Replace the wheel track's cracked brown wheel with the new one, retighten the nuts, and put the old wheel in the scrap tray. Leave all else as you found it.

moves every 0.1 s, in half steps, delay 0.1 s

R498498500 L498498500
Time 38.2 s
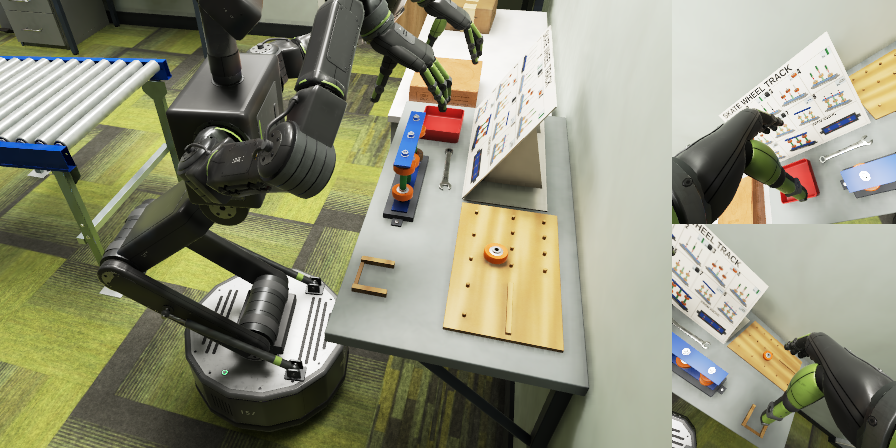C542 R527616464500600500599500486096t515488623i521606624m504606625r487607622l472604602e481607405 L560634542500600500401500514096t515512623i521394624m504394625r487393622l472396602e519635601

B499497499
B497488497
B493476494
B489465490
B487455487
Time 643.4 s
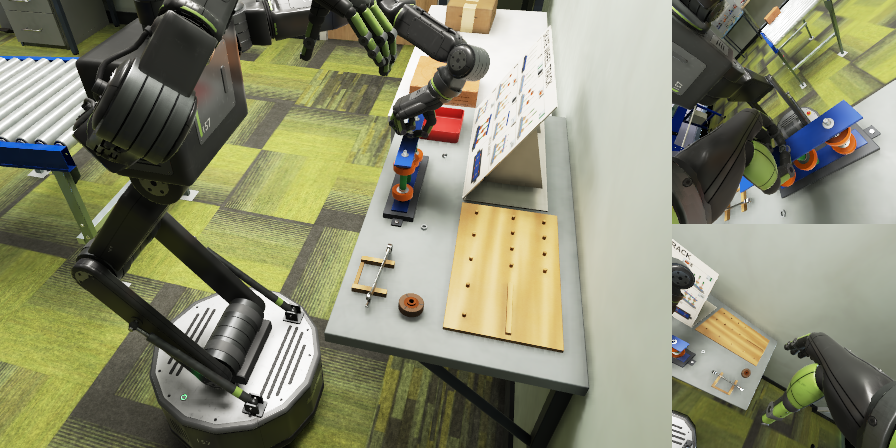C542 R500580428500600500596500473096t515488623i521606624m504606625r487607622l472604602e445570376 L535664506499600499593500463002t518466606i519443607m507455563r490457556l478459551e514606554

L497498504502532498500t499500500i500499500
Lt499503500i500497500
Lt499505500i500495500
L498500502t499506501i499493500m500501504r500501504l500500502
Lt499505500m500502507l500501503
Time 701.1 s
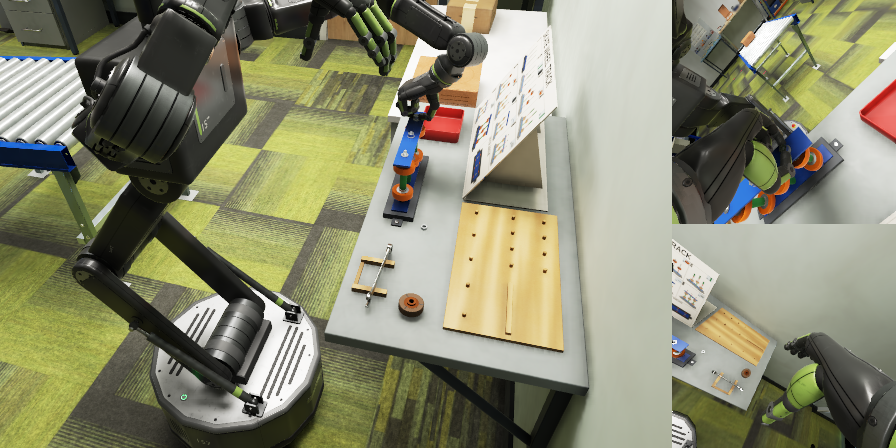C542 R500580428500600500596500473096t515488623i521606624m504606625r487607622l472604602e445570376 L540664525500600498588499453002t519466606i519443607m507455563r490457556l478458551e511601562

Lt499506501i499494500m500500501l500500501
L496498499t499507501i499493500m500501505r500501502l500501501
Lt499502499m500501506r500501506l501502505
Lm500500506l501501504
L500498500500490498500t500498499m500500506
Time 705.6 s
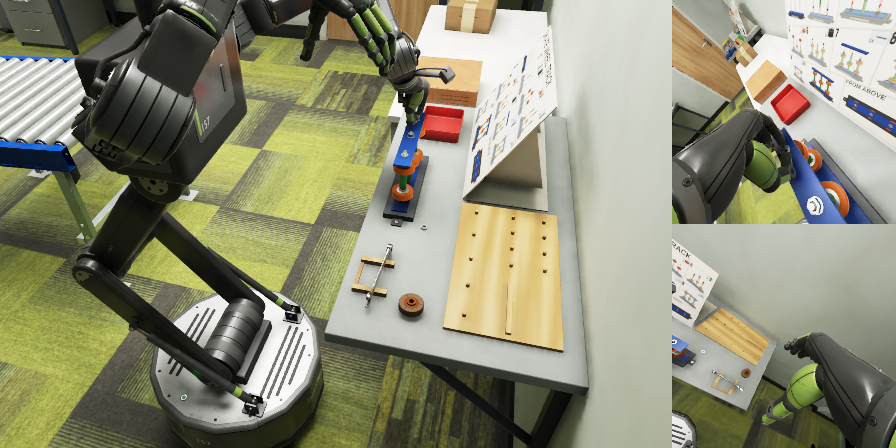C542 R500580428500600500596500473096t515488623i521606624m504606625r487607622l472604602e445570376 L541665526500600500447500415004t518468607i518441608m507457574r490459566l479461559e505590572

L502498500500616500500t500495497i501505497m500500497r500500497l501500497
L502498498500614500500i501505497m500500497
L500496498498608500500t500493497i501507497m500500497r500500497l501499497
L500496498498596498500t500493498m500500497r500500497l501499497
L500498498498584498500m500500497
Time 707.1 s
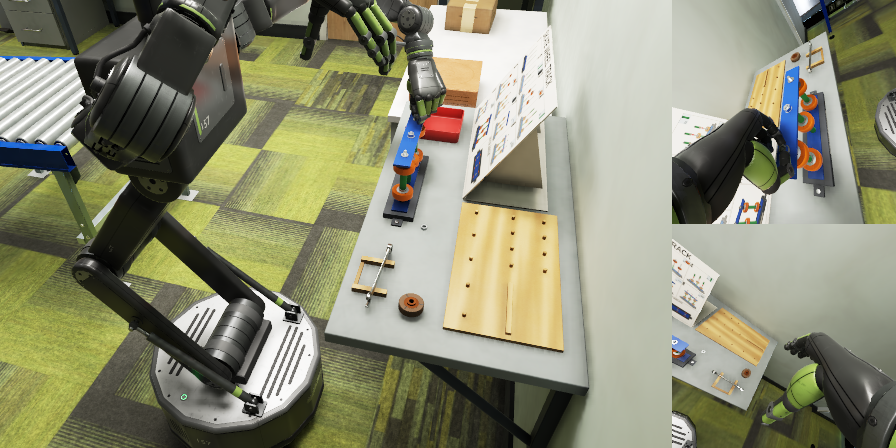C542 R500580429500600500596500473096t515488623i521606624m504606625r487607622l472604602e445570376 L542665525500600501488499599002t517466606i519443607m507455564r490458557l478459551e487603598

L495498495500614500500
L495498495500616500500e569506414
L492498497500618500500
L492498497502618500500e554498407
L492498499504618501500e543490412
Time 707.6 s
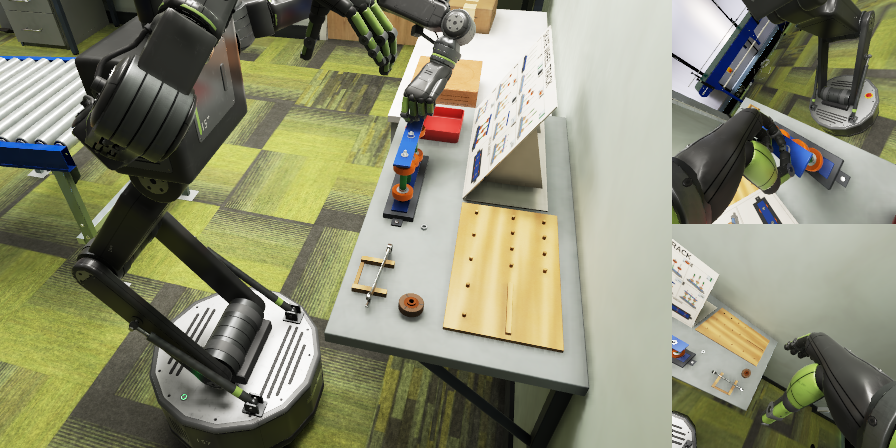C542 R500580428500600500596500473096t515488623i521606624m504606625r487607622l472604602e445570376 L541665524501600499580500560002t518466606i519443607m507455563r490458556l478458551e504604579

L494498499502618498500e533492424
L494498501502618498500
L494498501502606498500t501495497i501504498e513488458
L496498501504564499500t500498499i500501499
Lt500501500i500499500
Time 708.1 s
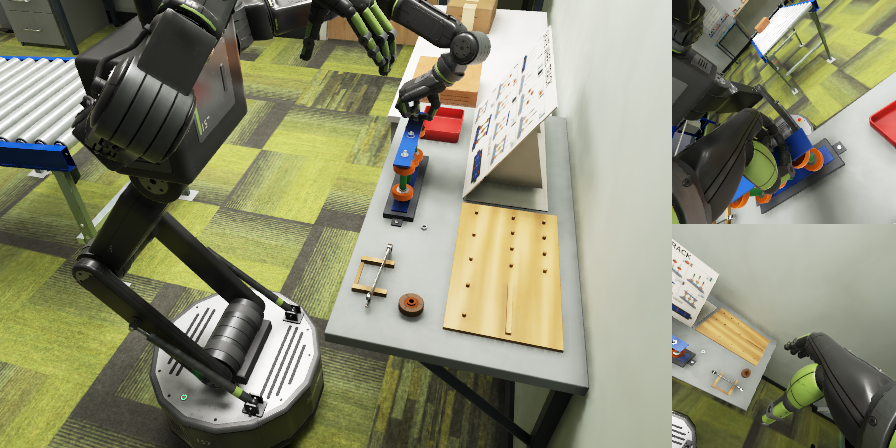C542 R500580428500600500596500473096t515488623i521606624m504606625r487607622l472604602e445570376 L540665524499600498592500460002t518466606i519443607m507455563r490458556l478458551e511601562

L496498499502504498500t499504501i500497500
Lt499506501i499494500m500500501
L498498502t499506501i499493500m500501505r500502503l500501501
Lt499502499m500502507r500502506l501502505
Lm500502508r500501505l500501504
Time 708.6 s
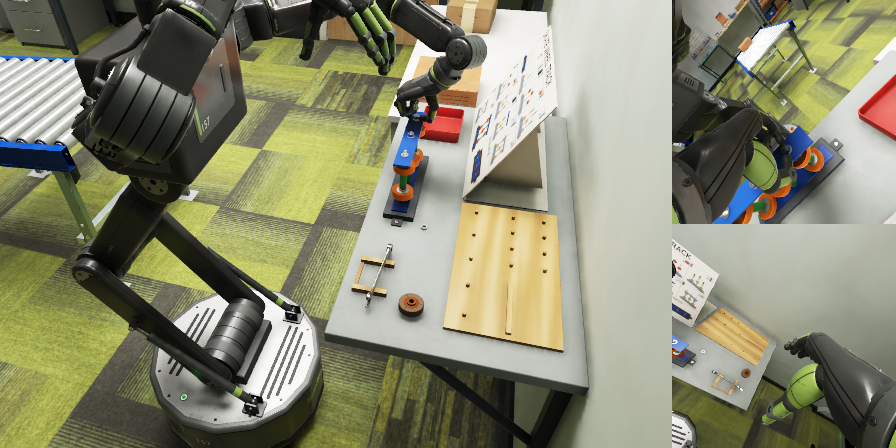C542 R500580428500600500596500473096t515488623i521606624m504606625r487607622l472604602e445570376 L540665524499600500587500451011t518472607i518437607m507455565r490458557l478459551e511601561

L500498500500488498500t500498499m499500506r500500503l500501503
L500498498500448498500i500500501r500500502l501502503
L500498498500406500500l501501503e491514529
L500498500500386500500m500500501r500500502
L500498500498382500500r500500502e476504563
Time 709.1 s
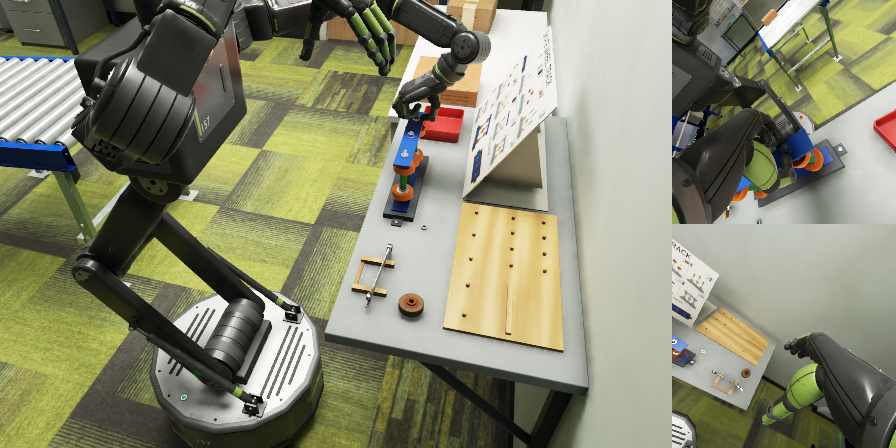C542 R500580428500600500596500473096t515488623i521606624m504606625r487607622l472604602e445570376 L540665524500600500599500485011t517471606i518434608m506456573r490460563l479462557e510602564

L500498500498384500500r500500502l500500502
L502496502498384500500r500500502
L502498502498382500500e443500588
L500498502498382500500
L500498500498386498500
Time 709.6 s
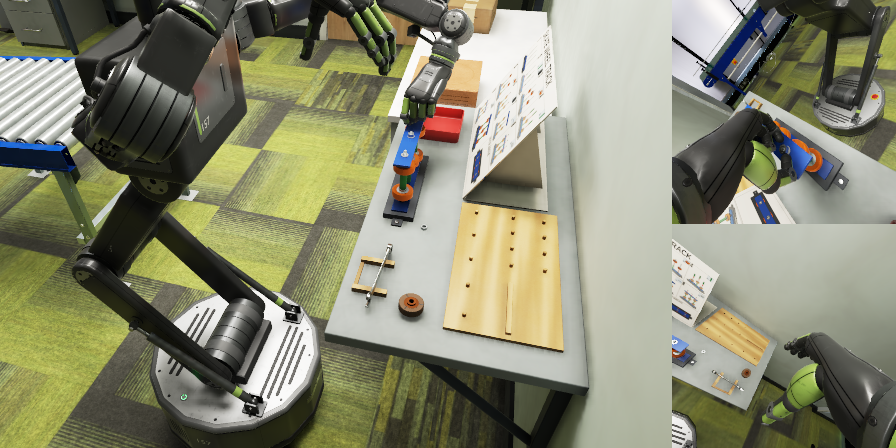C542 R500580428500600500596500473096t515488623i521606624m504606625r487607622l472604602e445570376 L541665524500600501558500581010t518471606i518434608m506456574r490460566l478461560e500603585

L500498500500390498500e434494566
L500496500498406498500
L498496500498420498500
L498498500498426500500e468488523
L496498499498428500500
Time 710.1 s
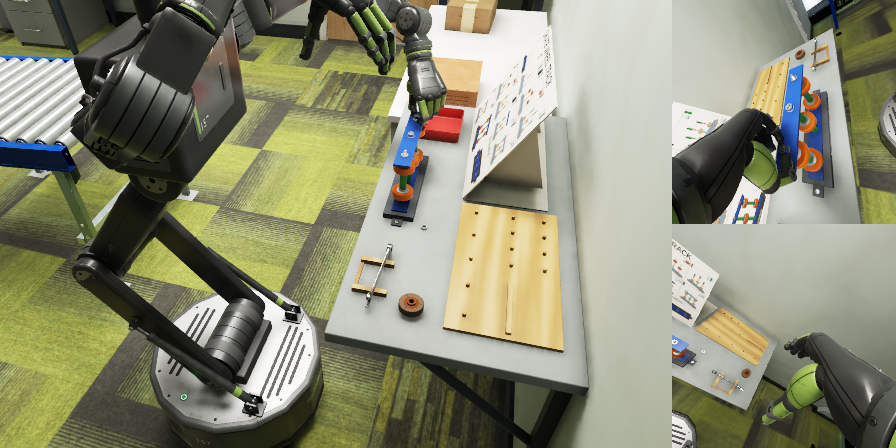C542 R500580428500600500596500473096t515488623i521606624m504606625r487607622l472604602e445570376 L542665525500600501469499595010t518471606i518435608m506456574r490460566l478461560e485602600

L496498501500430500500e481508515
L496498501500432500500e490522511
L498498502500428500500
L498496502500422500500
L500496502500420498500
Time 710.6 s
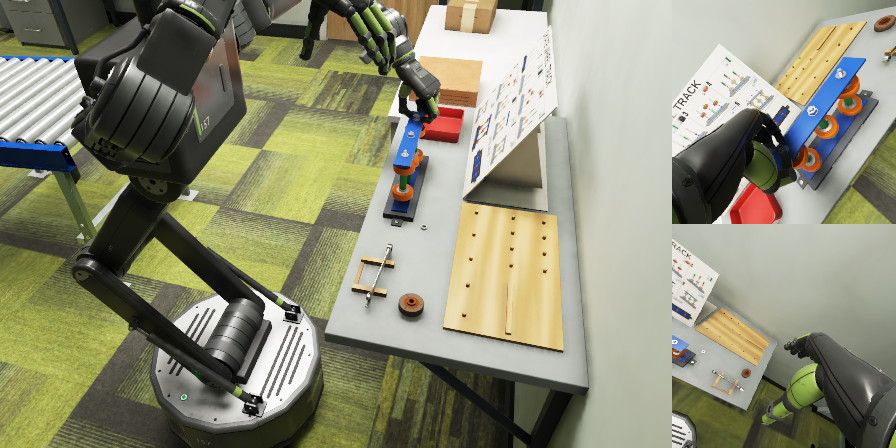C542 R500580428500600500596500473096t515488623i521606624m504606625r487607622l472604602e445570376 L541665526500600500417500556010t518471606i518435608m506456574r490460566l478461560e481603603

L498498500500412500500
L496498499502400500500
L494498499502390500500e575478425
L494498499502386500500
L494498499502384500500
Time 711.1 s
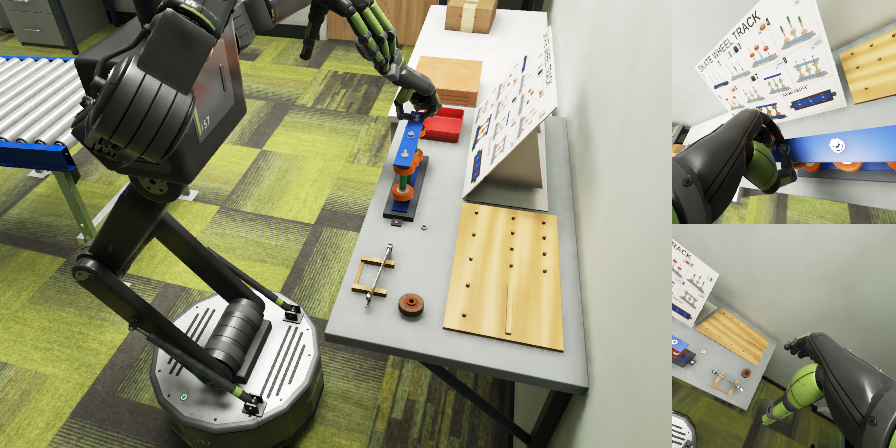C542 R500580428500600500596500473096t515488623i521606624m504606625r487607622l472604602e445570376 L541665526500600499404500473010t518471606i518434608m506456574r490460566l478461560e494600592

L494498497502382500500e562494405
L494498497502382502500e548472406
L492498497502382502500e535458410
L494496497502404502500e522460427
L496496497500450502500
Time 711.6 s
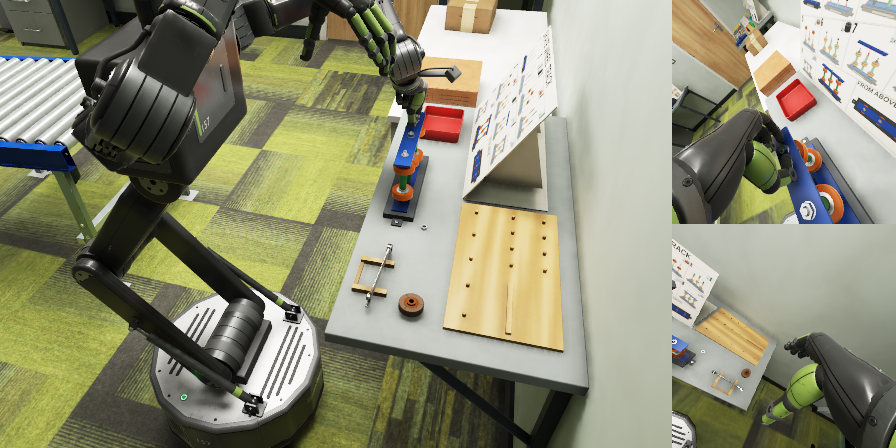C542 R500580428500600500596500473096t515488623i521606624m504606625r487607622l472604602e445570376 L540665526500600500479500402010t518471606i518435608m506456574r490460566l478461560e508595568

L498498500500486500500
L497498504
hold
hold
Lt500496500i501505500
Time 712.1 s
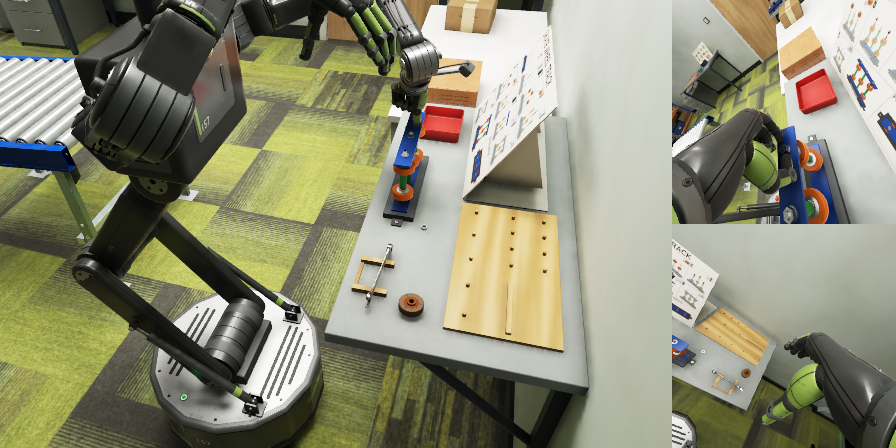C542 R500580428500600500596500473096t515488623i521606624m504606625r487607622l472604602e445570376 L540665526500600500501500400010t518471606i518435608m506456574r490460566l478461560e509592564

L498496498500508500500
L500496500500548500500t500496500i500506499e491488517
L499498504500592500500i500505499
L499498504500612500500i500504500e467486564
L500498502500616500500t500500499i501502499l501499499
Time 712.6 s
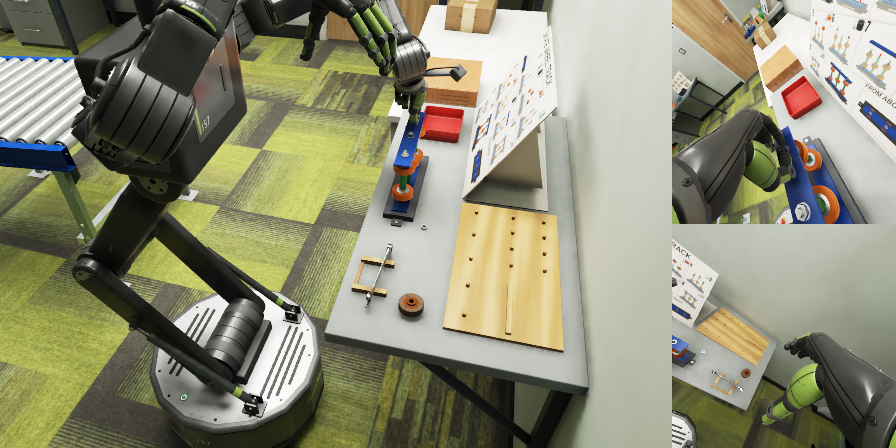C542 R500580428500600500596500473096t515488623i521606624m504606625r487607622l472604602e445570376 L541665526500600500466500406004t518467606i518440608m506456574r490460566l478461560e507590568

L500498500500616500500t500497497i501504497m500500497r500500497l501499498
L500498500498616500500t500494496i501506496l501500497e437534601
L502498500498612500500m500500497r500500497l501500497
L500498498500608500500t500494498i501507497m500500497r500500497
L501496496500596498500m500500497l501500498
